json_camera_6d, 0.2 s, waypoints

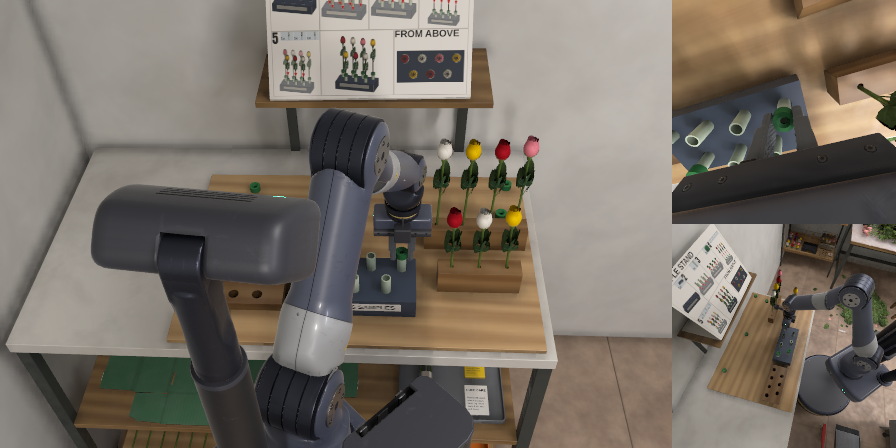R 134 59 1468, 5 69 72, 100 1 -8, 23. Base. Camera 2014, -5 -69 -72
{"arm": {"position": [0.134, 0.059, 1.468], "rotation": [0.063, -0.720, 0.691, 0.997, 0.011, -0.079], "gripper": 0.023}, "base": [0.000, 0.000, 0.000]}

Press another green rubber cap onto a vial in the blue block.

{"arm": {"position": [0.134, 0.054, 1.463], "rotation": [0.063, -0.720, 0.691, 0.997, 0.011, -0.079], "gripper": 0.000}, "base": [0.000, 0.000, 0.000]}
